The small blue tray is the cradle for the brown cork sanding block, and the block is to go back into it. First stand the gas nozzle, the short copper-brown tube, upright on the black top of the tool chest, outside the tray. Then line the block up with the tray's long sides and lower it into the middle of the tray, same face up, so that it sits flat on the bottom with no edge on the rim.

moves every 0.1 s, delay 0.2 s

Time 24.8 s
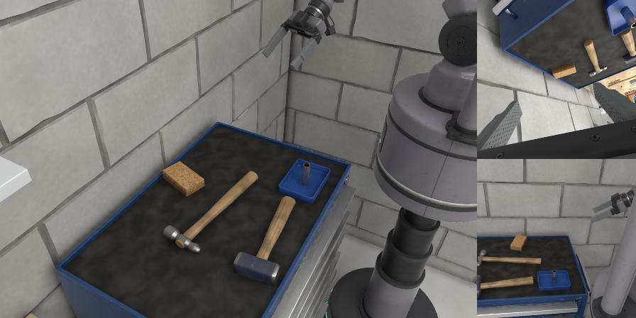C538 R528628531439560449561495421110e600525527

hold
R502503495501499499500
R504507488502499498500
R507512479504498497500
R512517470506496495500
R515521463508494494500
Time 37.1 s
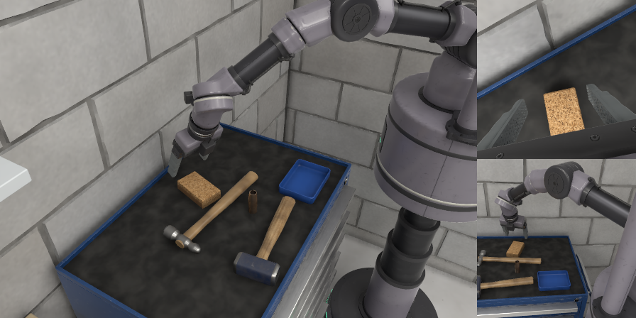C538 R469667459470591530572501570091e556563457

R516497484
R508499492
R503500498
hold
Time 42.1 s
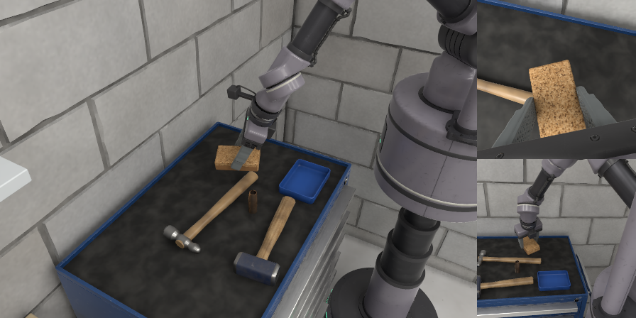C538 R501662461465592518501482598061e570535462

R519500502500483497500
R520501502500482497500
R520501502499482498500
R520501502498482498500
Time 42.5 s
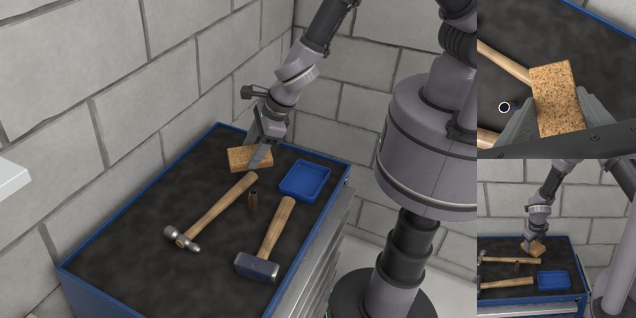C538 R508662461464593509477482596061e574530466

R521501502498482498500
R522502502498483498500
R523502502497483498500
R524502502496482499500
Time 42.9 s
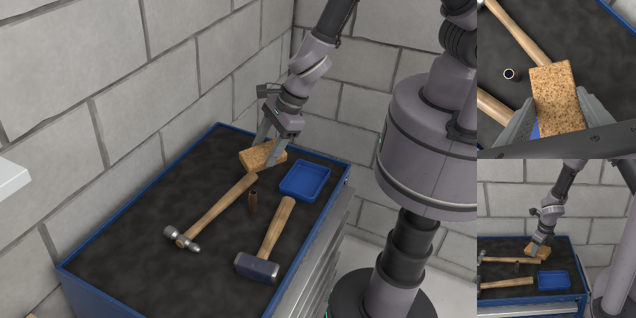C538 R517661462466594497451485586061e577526471

R524501502495482499500
R525502502495483500500
R526502502495483500500
R526502502494483500500
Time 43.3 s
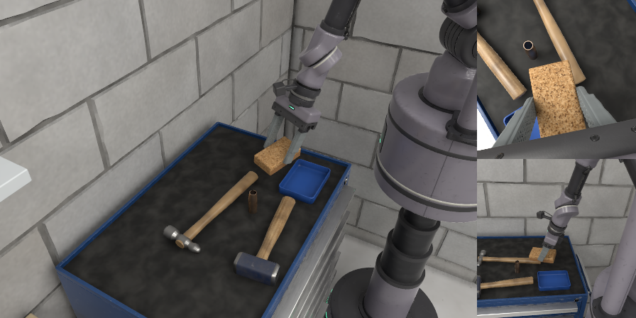C538 R527661463470594483430490570061e578524478

R527504502493484499500
R529513503493489498500
R528523504495494496500
R518527503497497497500
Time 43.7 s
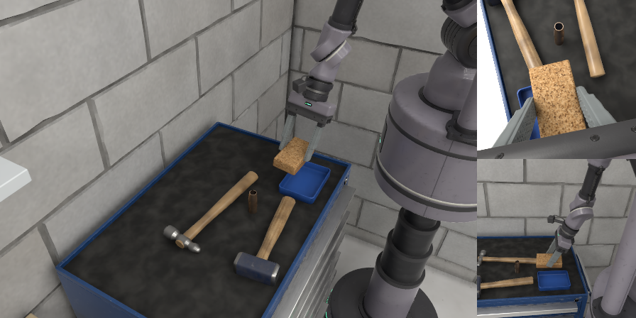C538 R540664464476591467414496551061e577525486

R506524501
R501514500
R500504500
hold
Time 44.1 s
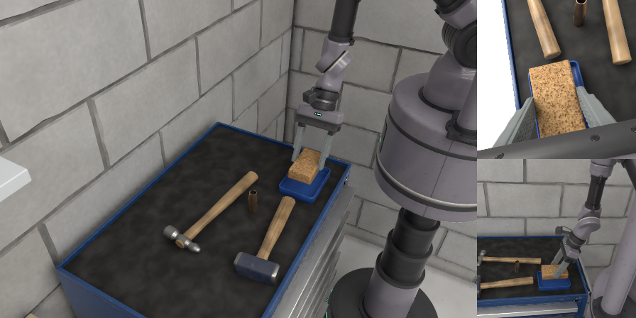C538 R545673465480591463413500548061e570533489

hold
R499508500
R499516500
R499518500
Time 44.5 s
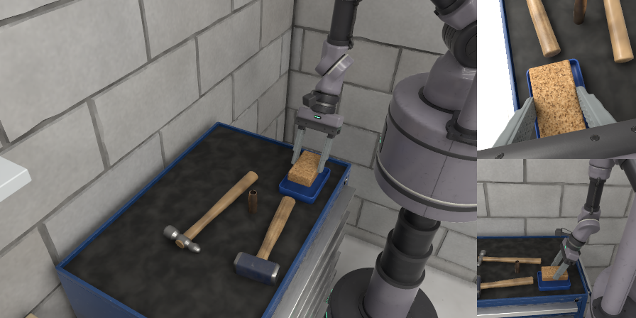C538 R545674465480591464413500549061e569534489

R500516501
R500513500501500500500
R500510500501500500514
R500505500500500500505
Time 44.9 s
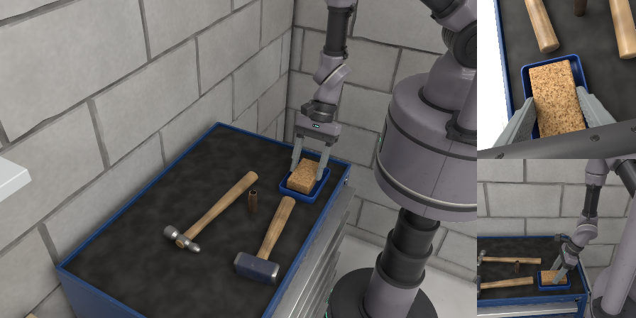C538 R545682465480591464412500548061e563541489

hold
hold
hold
hold
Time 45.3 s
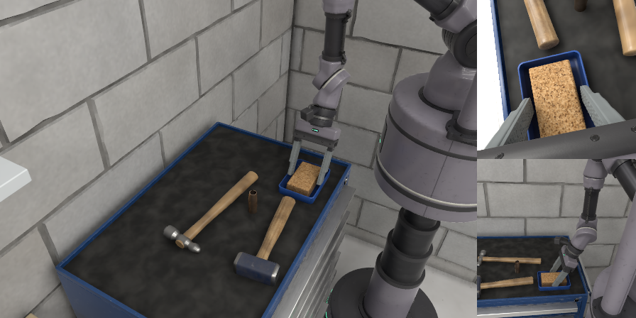C538 R545683465480591464412500548066e563542489

hold
hold
R502494503
R504485506
R506475510
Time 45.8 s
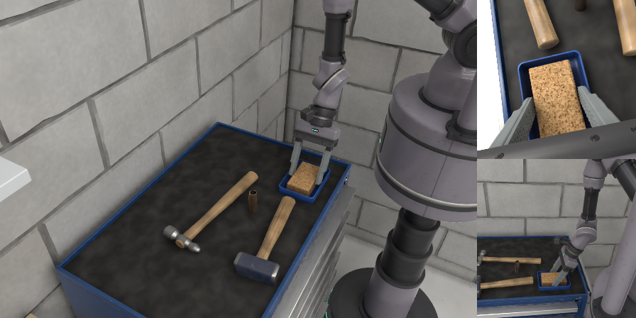C538 R545682466480591464412500548066e563541490

R507468513500500500529
R508464514
R508464514
R507471512
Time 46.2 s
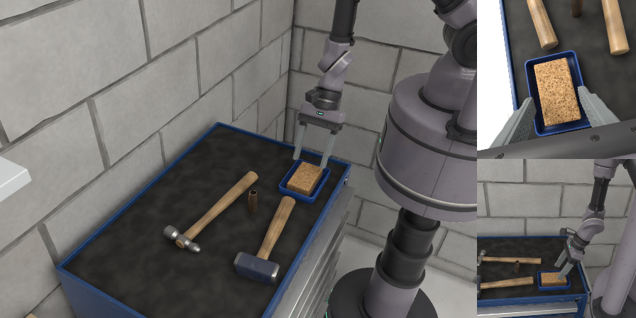C538 R548669470479591464412499548066e574528493

R505481509
R502491504
hold
R500500500
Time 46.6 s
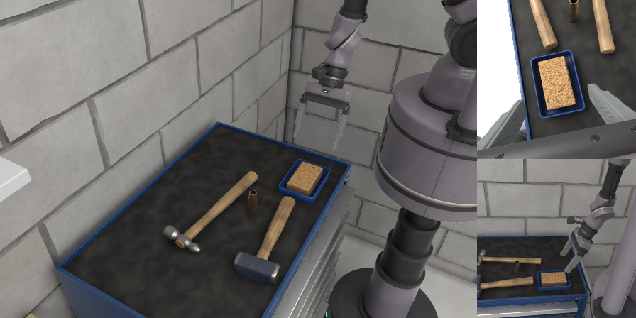C538 R550660474480591464412500548095e584521494

hold
hold
hold
hold
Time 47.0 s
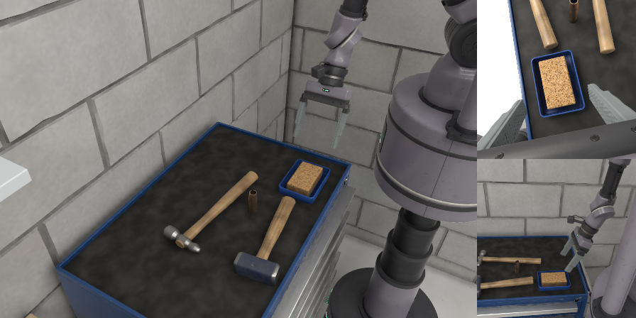C538 R550660474480591464412500548095e584521494

hold
hold
hold
hold
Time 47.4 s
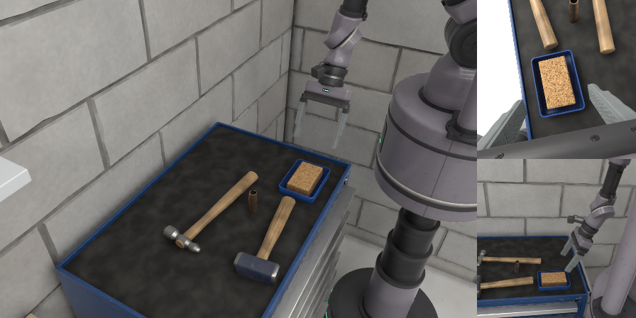C538 R550660474480591464412500548095e584521494

hold
hold
hold
hold
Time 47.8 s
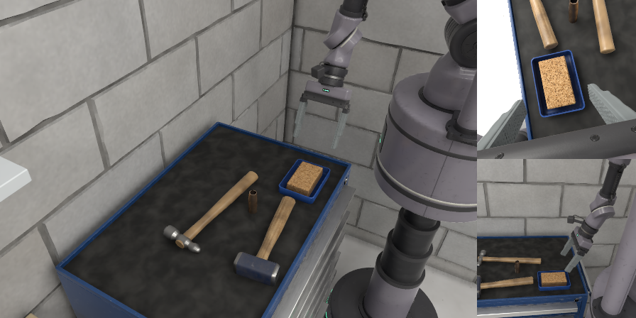C538 R550660474480591464412500548095e584521494

done
